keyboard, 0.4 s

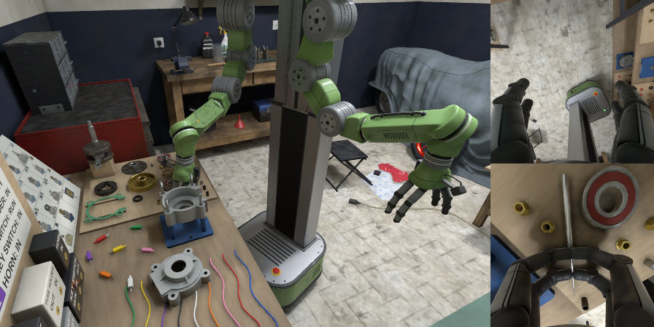R -222 637 814, -10 99 3, 23 0 97, 0, tips 19 -6 127, 18 5 128, -18 7 130, -18 -8 131. L 470 519 594, 0 100 0, -98 0 -20, 126, tips 18 74 147, 18 -74 147, -18 -74 147, -18 74 147. Base. Camera 645, 0 52 85, 100 1 0

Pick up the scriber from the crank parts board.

R> z13 thumb 0 -12 5 index 0 17 8 middle 0 18 8 ring 0 -19 9
